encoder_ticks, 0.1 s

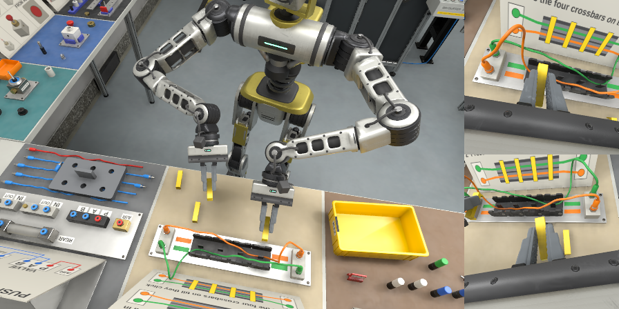R joints 65 32 -76 109 32 -62 -128, 532 -22 149, 68 36 -64, 47 -88 0, 15. L joints 97 33 -119 105 36 -70 -72, 567 171 125, 74 19 -65, 26 -97 0, 15. Torso joints 471. Base. Camera 879 194 877, -54 -23 -81, -42 91 2
2786,2416,1181,3286,2417,1341,591,15,3148,2421,697,3238,2453,1248,1225,15,471,0,0,2048

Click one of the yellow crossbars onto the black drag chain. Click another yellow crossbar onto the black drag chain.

2787,2416,1182,3287,2418,1341,591,0,3123,2396,702,3111,2466,1329,1170,0,471,0,0,2048
